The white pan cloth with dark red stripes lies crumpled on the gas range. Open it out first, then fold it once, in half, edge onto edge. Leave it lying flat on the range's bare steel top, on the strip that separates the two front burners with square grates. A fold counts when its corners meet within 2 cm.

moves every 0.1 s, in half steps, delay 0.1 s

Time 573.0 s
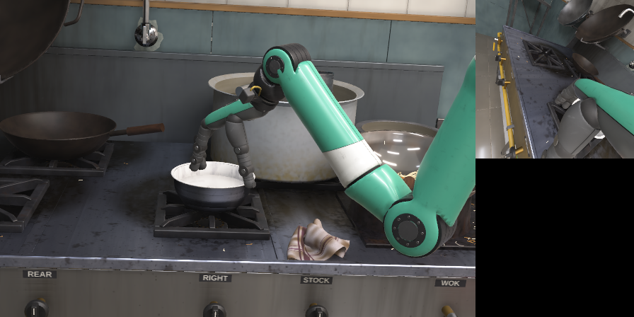C517 R501605581500600500424500565119t521486652i530630654m506630655

hold
R512502507502506501500t500502501i500499501m500499500
R532506520503516502500t500509503i500494502m500497501
R543508526502522504500t500504501i500495501m500495500
R546510528502524504500t500503500i500497500
R546510528503524502500t500502499i500499499m500496499
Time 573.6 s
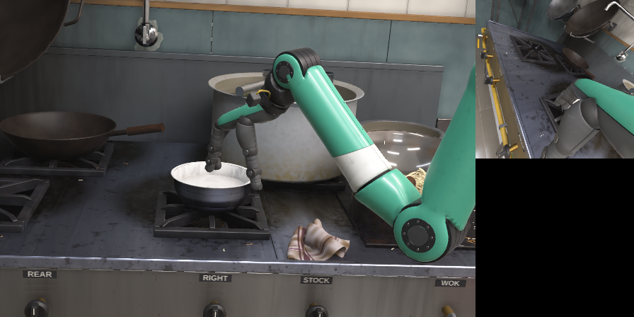C517 R508606586498600502433497574112t521492653i530622656m506626655

R546512528503524502500t500503500m500496500
R546510528505524503500i500504498m500495500
R544510527506524501500t500502501m500495501
R544510527504524500500t500506500i500499498m500495500
R544510527504524500500t500498500i500508498m500499500
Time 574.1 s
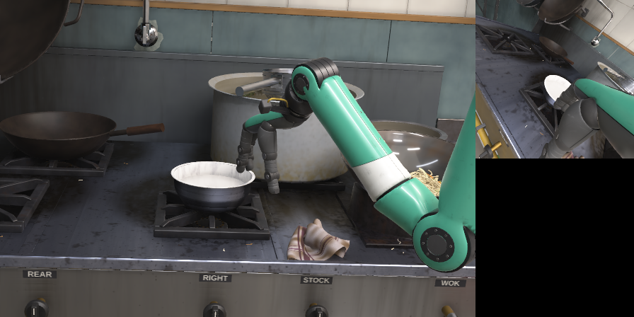C517 R521609594496600506453493588102t521496655i529618657m506619655

R543512529504524500500t500505501i500501500m500497500
R545514530504524500500t500500499i500502499m500496500
R545516530504522500500t500507499i500493499m500495500
R545520530504520500500t500503498i500494498m500495499
R544522532504520500500t500506499i500492499m500495500
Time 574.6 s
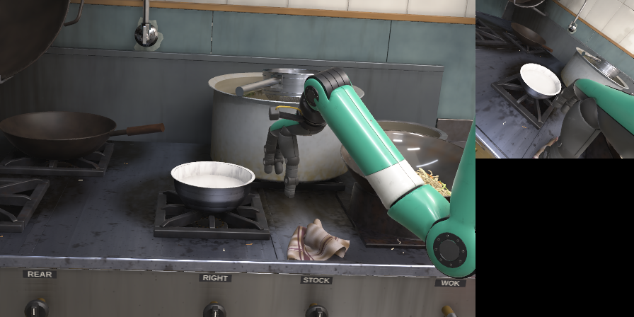C517 R533613603497599510473489596094t521502654i529617655m506614655

R544524532503520499500t500502500i500491500m500495500
R543528534503520499500t500504500i500494500m500495500
R543530534503518499500t500504500i500495500m500495500
R545530535503518499500t500509500i500495500m500495500
R545532535500518500500t500504500i500495500m500495500
